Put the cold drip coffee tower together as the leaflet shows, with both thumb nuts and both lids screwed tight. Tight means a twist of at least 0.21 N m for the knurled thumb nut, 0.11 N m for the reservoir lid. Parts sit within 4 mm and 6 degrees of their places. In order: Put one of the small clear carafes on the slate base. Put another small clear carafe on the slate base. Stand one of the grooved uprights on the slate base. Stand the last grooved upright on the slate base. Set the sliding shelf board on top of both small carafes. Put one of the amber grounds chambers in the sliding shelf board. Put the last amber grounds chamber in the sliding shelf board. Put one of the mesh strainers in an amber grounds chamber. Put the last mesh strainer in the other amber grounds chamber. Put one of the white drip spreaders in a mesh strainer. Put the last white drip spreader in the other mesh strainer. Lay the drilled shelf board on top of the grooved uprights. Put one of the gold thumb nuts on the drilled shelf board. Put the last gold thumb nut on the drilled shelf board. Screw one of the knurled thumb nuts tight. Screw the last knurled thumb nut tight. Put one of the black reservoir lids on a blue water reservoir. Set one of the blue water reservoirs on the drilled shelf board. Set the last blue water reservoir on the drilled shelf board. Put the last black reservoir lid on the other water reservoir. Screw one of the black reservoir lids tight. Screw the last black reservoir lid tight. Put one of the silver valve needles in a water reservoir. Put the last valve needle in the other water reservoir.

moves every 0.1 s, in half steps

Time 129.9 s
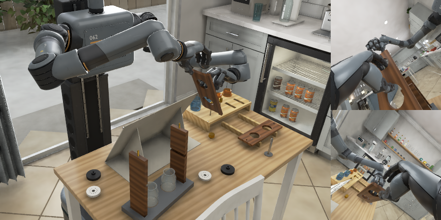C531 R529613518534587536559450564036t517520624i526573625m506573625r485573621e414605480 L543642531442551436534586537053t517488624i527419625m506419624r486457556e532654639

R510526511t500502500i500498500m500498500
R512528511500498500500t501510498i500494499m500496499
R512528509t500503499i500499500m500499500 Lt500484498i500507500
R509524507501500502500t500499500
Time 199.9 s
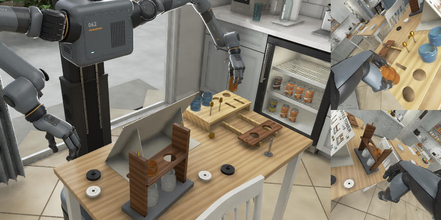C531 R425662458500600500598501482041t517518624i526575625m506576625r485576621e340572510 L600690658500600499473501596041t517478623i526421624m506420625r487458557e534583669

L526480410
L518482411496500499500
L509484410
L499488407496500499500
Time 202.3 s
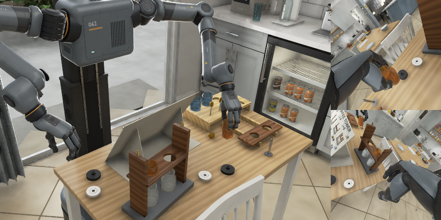C531 R425662458499600500598501482041t517518624i526575625m506576625r485576621e340571510 L570687541503599490470510595040t517478623i526421624m506421624r487458557e547601649

L459492419500498500500
L459484419
L455480420
L455480420502500499500
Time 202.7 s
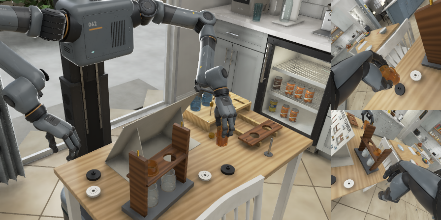C531 R425662458499600500598501482041t517518624i526575625m506576625r485576621e340571510 L561684523503599490469510594040t517478623i526421624m506421624r487458557e549608638

L455482420504498501500
L455482420e504516427
L454482419
L454482417502500499500
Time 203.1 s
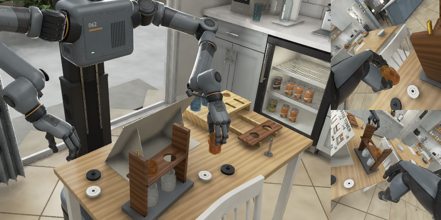C531 R425662458499600500598501482041t517518624i526575625m506576625r485576621e340572510 L551681506502600493468508594040t517478623i526421624m506421624r487458557e550613622

L454480419503500501500
L453478419503498501500
L452478417e481502416
L451480420502498499500
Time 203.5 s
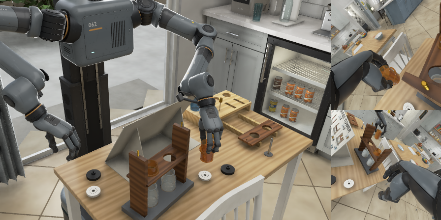C531 R425662458499600500598501482041t517518624i526575625m506576625r485576621e340572510 L541677488501600495467505594040t517478623i526422624m506421624r487458557e546614604

L444480431503500501500
L432484452503500501500
L425488480503500501500
L428494513
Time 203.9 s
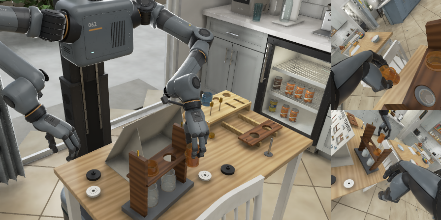C531 R425662458499600500598501482041t517518624i526575625m506576625r485576621e340572510 L526674480500600497467502594040t517478623i526422624m506421624r487458557e541615592

L437496533502500499500t500488498m500506500r500499499e503502508
L446500540
L454500537503500501500
L463504534
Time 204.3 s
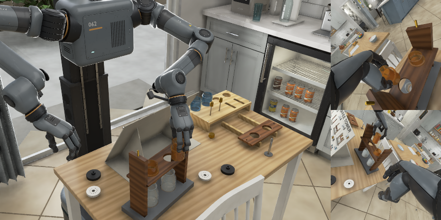C531 R425662458500600500598501482041t517518624i526575625m506576625r485576621e340571510 L515674488500600499467501594040t516478623i526421624m506421625r486457556e542617595

L468502528503500501500
L472502523503500501500
L478500516
L485500512
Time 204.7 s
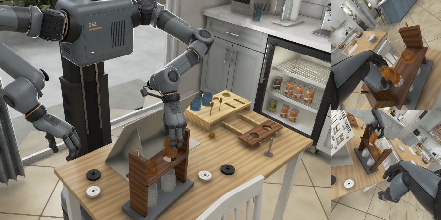C531 R425662458500600500598501482041t517518624i526575625m506576625r485576621e340571510 L509674492500600500466500594040t516478623i526421624m506421625r486457556e542618597

L492500507
L497500503503500501500
hold
hold
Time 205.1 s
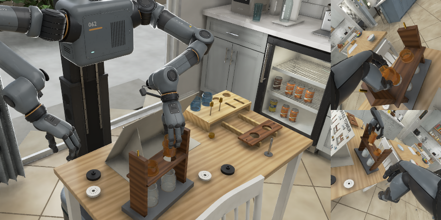C531 R425662458500600500598501482041t517518624i526575625m506576625r485576621e340571510 L509674493499600501466499594040t516478623i526421624m506421625r486457556e542618597

Lt502489498
hold
hold
L500500500500498500500
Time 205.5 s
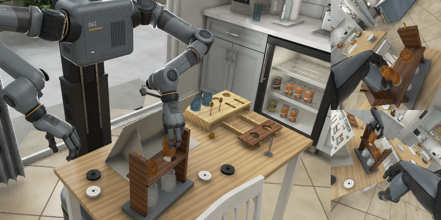C531 R425662458500600500598501482041t517518624i526575625m506576625r485576621e340571510 L509674493499600501466499594040t517478623i526421624m506421625r486457556e542618597

L500502500499494498500e501498496
L500504500499488498500
L499506498499484498500
L499506496501480497500
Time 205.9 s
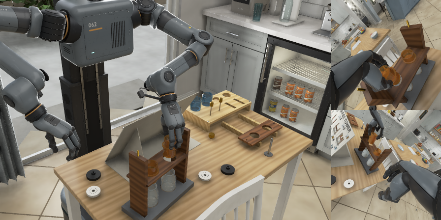C531 R425662458500600500598501482041t517518624i526575625m506576625r485576621e340572510 L509675492500600500457500590040t517478623i526421624m506421625r486457556e542619595

L499508498501478497500
L499508498501476497500
L500510500502476499500
L499510498500480500500
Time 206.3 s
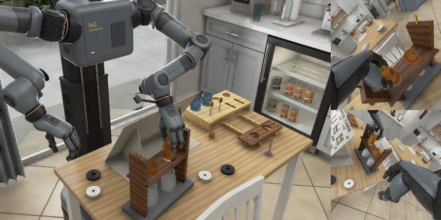C531 R425662458500600500598501482041t517518624i526575625m506576625r485576621e340572510 L509677492501600502442499582040t517478623i526421624m506421625r486457556e539622592

L500510500499488498500
L498510501
L500510500500498500500
L500510500
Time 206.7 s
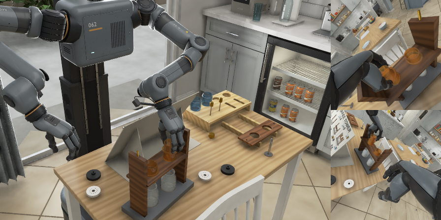C531 R425662458500600500598501482041t517518624i526575625m506576625r485576621e340572510 L508679492501600502439500579040t517478623i526421624m506421625r486457556e537624590

L500512500
L500512500
L500512500
L500512500e499498496
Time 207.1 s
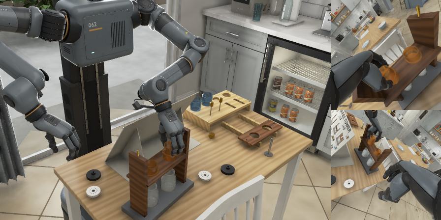C531 R425662458500600500598501482041t517518624i526575625m506576625r485576621e340572510 L508682492501600502439500579040t517478623i526421624m506421625r486457556e537625591

L498512501
L500510500
L500510500
L500512500
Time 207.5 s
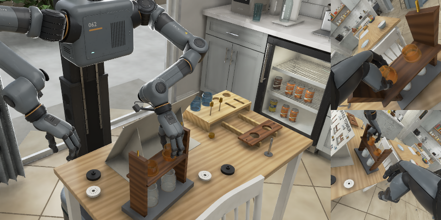C531 R425662458500600500598501482041t517518624i526575625m506576625r485576621e340572510 L508685492501600502439500579040t517478623i526421624m506421625r486457556e536625590

L500512500
L500512500
L501512502
L501512502
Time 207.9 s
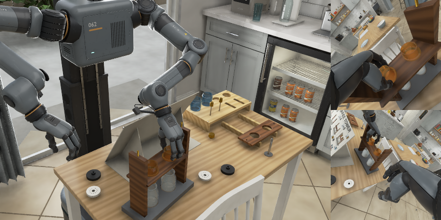C531 R425662458500600500598501482041t517518624i526575625m506576625r485576621e340572510 L508687492501600502439500579040t517478623i526421624m506421625r486457556e536626590

L500510500
L498508501
L501500502
L500498500
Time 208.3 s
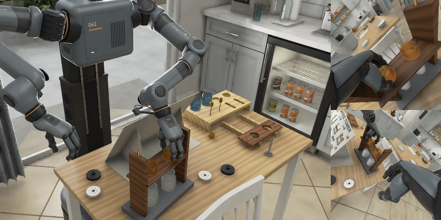C531 R425662458500600500598500482041t517518624i526575625m506576625r485576621e340572510 L508688492502600501439500579040t517478623i526421624m506421625r486457556e535627591

hold
hold
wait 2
Ri500501500 L500500500
Rt500495500i501506501m500503500r500498499
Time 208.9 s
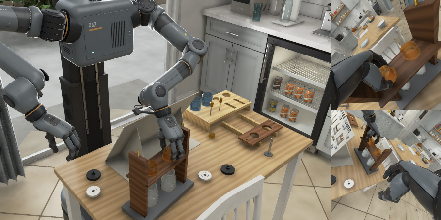C531 R425662458500600500598501482042t517518624i526576625m506576625r485576621e340572510 L508688492501600502439500579040t517478623i526422624m506421625r486457556e535627591

Rt500485501i501513502m500512501r501484492
Rt500476500i502524500m500522501r502468474
Rt500478499i502521499m500526500r502469457
Rt500483497i501513498m500519499r501482457
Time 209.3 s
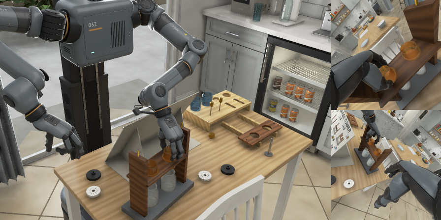C531 R425662458500600500598501482092t517493624i529602625m506601626r487541585e340572510 L508688492501600502439500579040t517478623i526422624m506421625r486457556e535627591

Ri501507498r500495476
Rr500498492
Rr500500496
R501502502t500503501i500496501m500497499 Lt501492499i500503500m500504499
R501506504501500502500t500509502i499489501m500491500 Lt500498500i500501500m500501500
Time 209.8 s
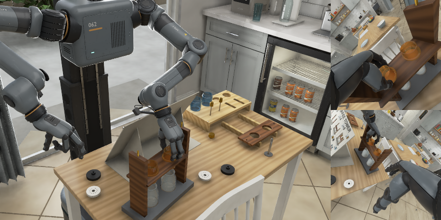C531 R425662458500600500598500482096t517487622i529605624m506606625r487540568e340572510 L508688492501600502439500579040t517478623i526421624m506421625r486457556e535627591

R501512508t500511502i499489501m500489500 Lt500501500i500499500m500499500
R500518513501500504500t500511501i499489500m500488500 Lt500501500i500499500m500498500
R500526517502502506500t500511500i499489500m500488500 L500498500t500502500i500498500m500498500
R500534523503502508500t500510500i499489500m500488500 L500490500t500502500i500497500m500497500
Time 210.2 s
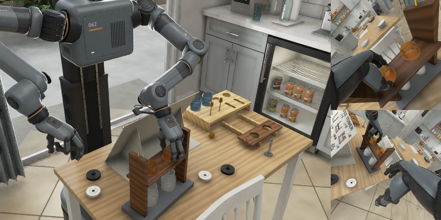C531 R425666461497600501598504481072t517502624i527589625m506591625r487540567e341572509 L508688492501600502439500579044t517480624i527420624m506419625r486457556e535627591

R502540529505502509500t500510500i499489500m500488500 L500480500t500510500i501493500m500494500r500501502
R503548533506500511500t500510500i499489500m500488500 L500470500t500513500i501491500m500492500r500501505
R502558535505502513500t500509500i500495500m500495500 L504458499i500495500m500496500r500501505
R501566540505502513500t500509500i500495500m500495500 L514448491i500499500r500501505
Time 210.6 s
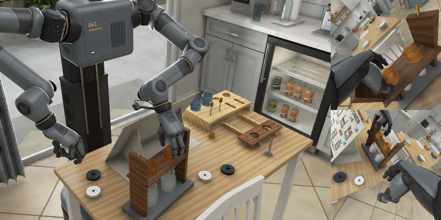C531 R425677468488599505597513480047t517514624i526576625m506577625r487540567e344573504 L509681491501600501439500579063t517492624i527411625m506412625r487458560e537624591

R500570547505502515500t500502499i500496499m500497499 L524450479r500501505
R501570557507502514500t500498500i500498500m500499500 L546466461500502500500i500501500r500501505e505472483
R504568564507500513500t500502500m500498500 L562488448
R507564574503498509500t500510498i500496499m500496499r500500499 L576498444499502503500
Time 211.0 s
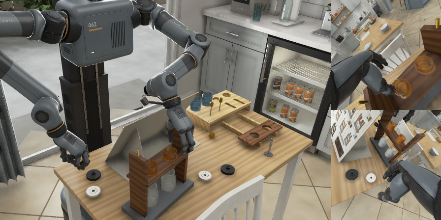C531 R425692480478597510595524480042t517516624i526574625m506575625r487540567e350578497 L518674484501600502440500580065t516494624i527412625m506412625r487460566e537619587

R509556580503496508500t500501500i500499500m500499500 L580504455
R511546585501496504500t500501500i500501500r500501500 L588508484
R514536588501496502500t500498501r500500501 L587510512498500501500e520490527
R515524592499494498500 L583512538
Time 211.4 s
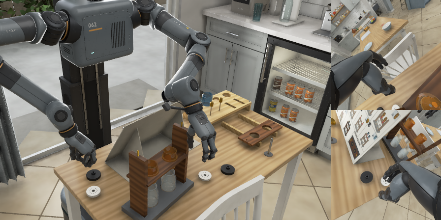C531 R427702498473596511594528483037t517520624i526573625m506574624r487540567e353586492 L536676479500600501440499580065t516494624i527412625m506412625r487460566e539617588

R516516594499492496500 L576512554498498501500
R515512597498490494500e506536492 L573516563498496501500
R514508595497490492500 L569518565500496500500
R514506593497490492500 L569518565500496500500e522490562
